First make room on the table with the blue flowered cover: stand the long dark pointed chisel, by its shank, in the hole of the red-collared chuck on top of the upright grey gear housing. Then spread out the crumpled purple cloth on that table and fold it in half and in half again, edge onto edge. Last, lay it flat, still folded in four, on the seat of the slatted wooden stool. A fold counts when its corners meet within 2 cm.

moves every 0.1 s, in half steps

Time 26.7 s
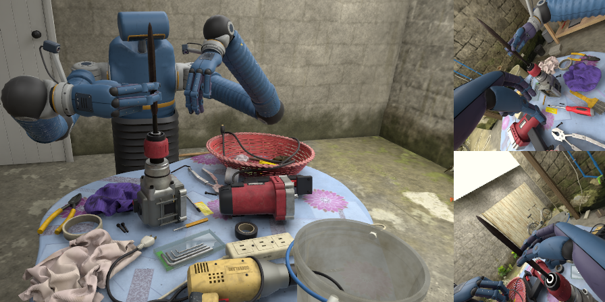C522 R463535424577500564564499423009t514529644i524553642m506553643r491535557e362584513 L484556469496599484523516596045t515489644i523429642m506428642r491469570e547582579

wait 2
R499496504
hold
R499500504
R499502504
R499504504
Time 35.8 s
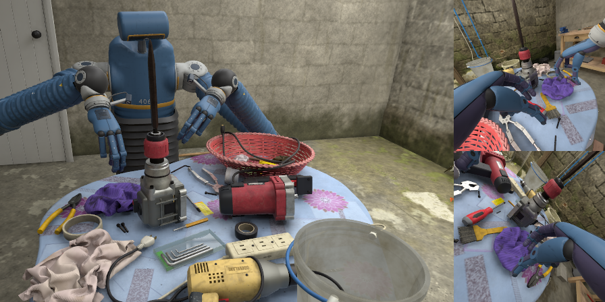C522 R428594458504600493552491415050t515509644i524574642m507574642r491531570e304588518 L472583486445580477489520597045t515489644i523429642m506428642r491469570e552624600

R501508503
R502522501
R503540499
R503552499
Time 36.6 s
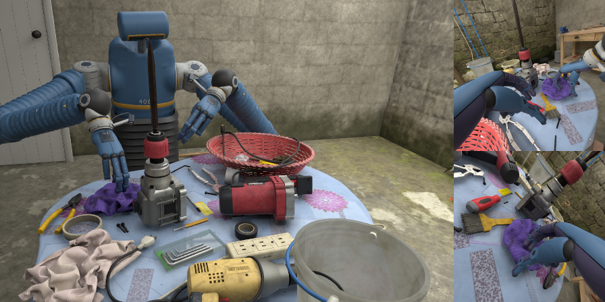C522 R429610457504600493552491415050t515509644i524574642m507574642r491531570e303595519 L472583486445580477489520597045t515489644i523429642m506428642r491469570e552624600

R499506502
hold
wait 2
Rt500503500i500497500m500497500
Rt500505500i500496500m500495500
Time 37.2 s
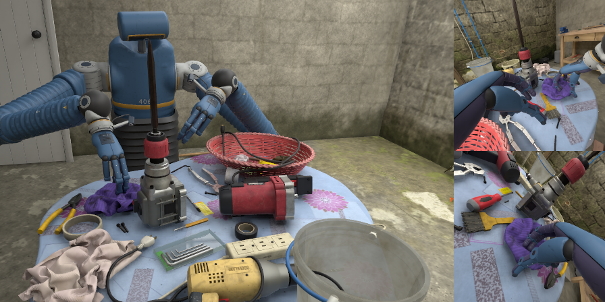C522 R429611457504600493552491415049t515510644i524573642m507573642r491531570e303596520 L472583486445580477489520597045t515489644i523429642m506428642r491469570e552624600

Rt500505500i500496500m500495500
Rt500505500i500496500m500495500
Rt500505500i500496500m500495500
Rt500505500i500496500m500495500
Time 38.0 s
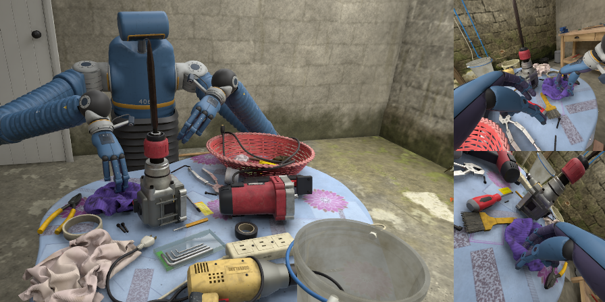C522 R429611457504600493552491415022t515524644i524562642m507559642r491531570e303596520 L472583486445580477489520597045t515489644i523429642m506428642r491469570e552624600

Rt500505500i500496500m500495500
Rt499504499i500495500m500495500
Rt499504499i500495500m500495500
Rt500505499i500495500m500495500
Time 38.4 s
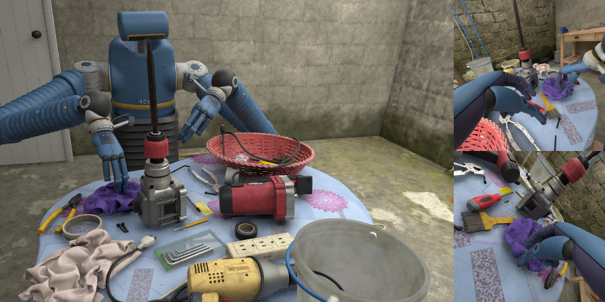C522 R429611457504600493552491415010t515530644i524556642m507553642r491531570e303596520 L472583486445580477489520597045t515489644i523429642m506428642r491469570e552624600

Rt500505499i499495500m500495499
Rt500505499i499495500m500494499
Rt500501500i499494499m500494499
Ri500493499m500499499
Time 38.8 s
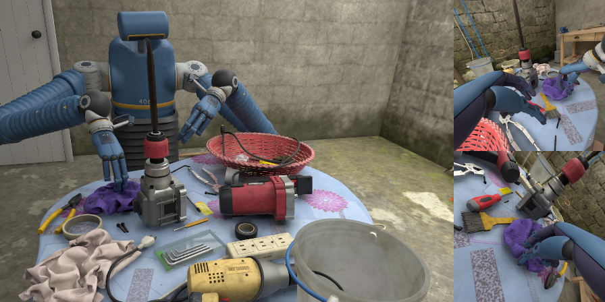C522 R429611457504600493552491415006t515531644i524553643m507550643r491531570e303596520 L472583486445580477489520597045t515489644i523429642m506428642r491469570e552624600

Rt500506500i499496498m499496498
Rt501515499i498494497m499493496r500501497
Rt502523498i497491496m499490495r500500496
Rt502524497i498490495r500500496
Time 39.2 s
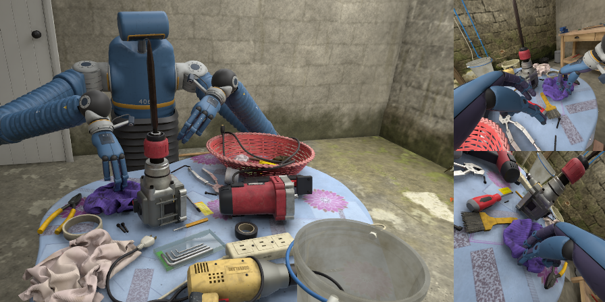C522 R429611457504600493552491415003t515532644i524552643m506549642r491532567e303596520 L472583486445580477489520597045t515489644i523429642m506428642r491469570e552624600

Rm499491495r500501496
Rr500501496
Ri497490496r500501497
Rr500501497
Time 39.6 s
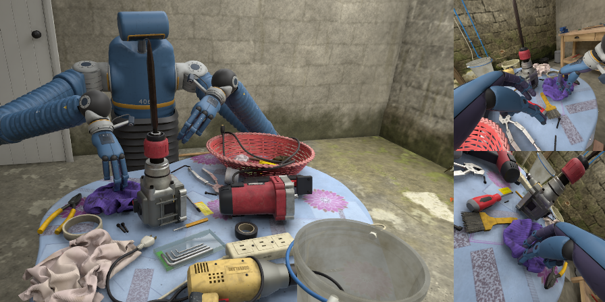C522 R429611457504600493552491415003t514533644i524552642m506549642r491533562e303596520 L472583486445580477489520597045t515489644i523429642m506428642r491469570e552624600

Rr500501497
Rr500501497
Rr500501498
Rr500502498
hold
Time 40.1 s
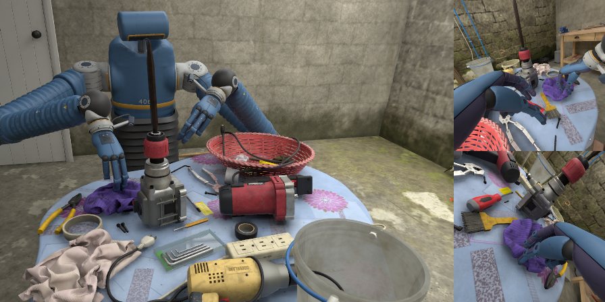C522 R429611457504600493552491415003t514533644i524552642m505549642r491536558e303596520 L472583486445580477489520597045t515489644i523429642m506428642r491469570e552624600

R499494502
R499484502
R499468504
R498446506
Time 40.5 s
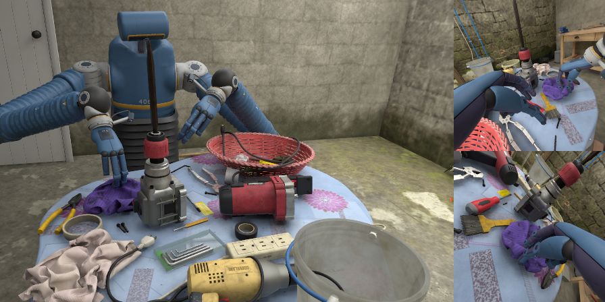C522 R429607457504600492552491415003t514533644i524552642m505549642r491536557e303595519 L472583486445580477489520597045t515489644i523429642m506428642r491469570e552624600

R500428506
R500416506e512460490
R497408508498500499500e512456490
R495398507e510456491
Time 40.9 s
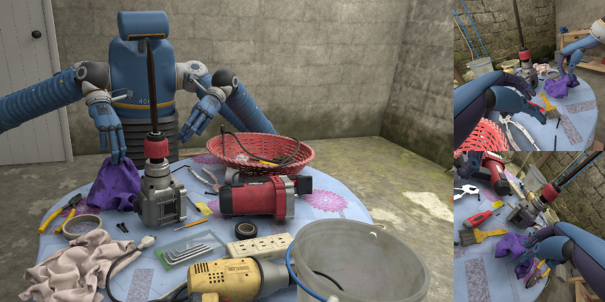C522 R429591458505600492552491415003t514533644i524552642m505549642r491536557e304587517 L472583486445580477489520597045t515489644i523429642m506428642r491469570e552624600

R495392509497500497500e514456490
R495386509495500496500e513454492
R494382511493500495500e511452493
R494380511493500495500
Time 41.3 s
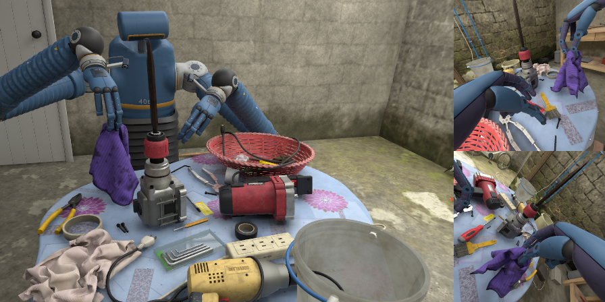C522 R428565460508599488552485416003t514533644i524552642m505549642r491536557e306575516 L472583486445580477489520597045t515489644i523429642m506428642r491469570e552624600

R494384511494500498500
R494384511494500498500
R494386511493500495500e516448497
R495402509e511452500
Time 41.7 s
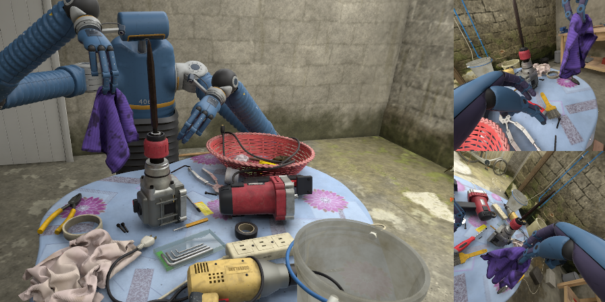C522 R427541461510598484551481416003t514533644i524553642m505549642r491536557e310564515 L472583486445580477489520597045t515489644i523429642m506428642r491469570e552624599

R495422509496500499500e518464498
R498452506496502499500e516484497
R499476502e504496499
hold
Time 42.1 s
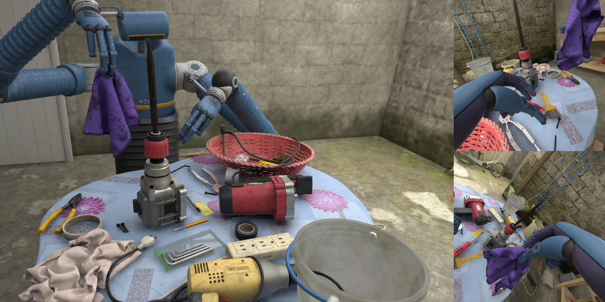C522 R427533462511598482551479416003t514534644i524553642m505549642r491536557e311558515 L472583486445580477489520597045t515489644i523429642m506428642r491469570e552624600

hold
R499496504
hold
hold
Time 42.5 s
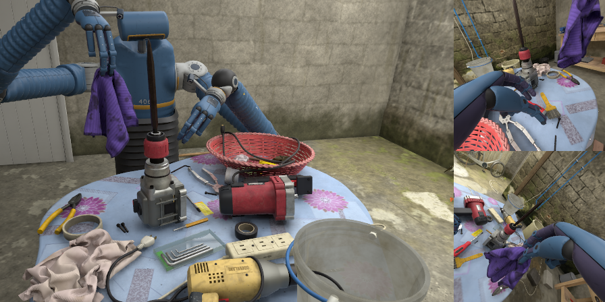C522 R426533462511598482551479416003t514534644i524553642m505549642r491536557e311557515 L472583486445580477489520597045t515489644i523429642m506428642r491469570e552624600

hold
hold
hold
hold
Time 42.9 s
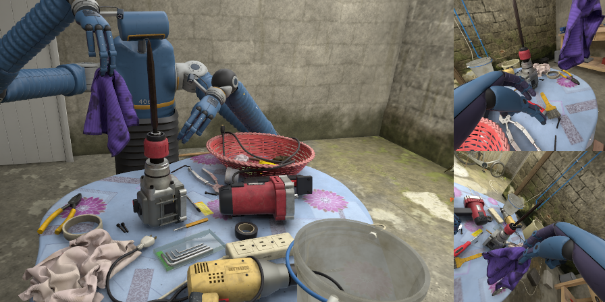C522 R426533462511598482551479416003t514534644i524553642m505549642r491536557e311557515 L472583486445580477489520597045t515489644i523429642m506428642r491469570e552624600

hold
hold
hold
hold
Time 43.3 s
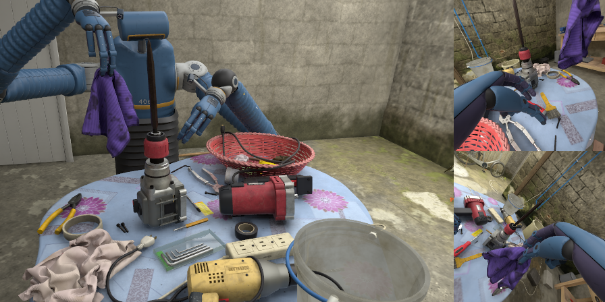C522 R426533462511598482551479416003t514534644i524553642m505549642r491536557e311557515 L472583486445580477489520597045t515489644i523429642m506428642r491469570e552624600

hold
hold
hold
hold
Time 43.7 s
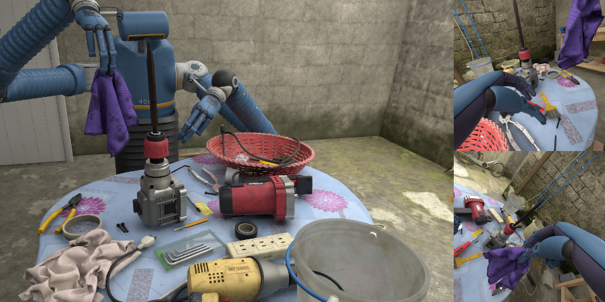C522 R426533462511598482551479416003t514534644i524553642m505549642r491536557e311557515 L472583486445580477489520597045t515489644i523429642m506428642r491469570e552624600

hold
hold
hold
hold
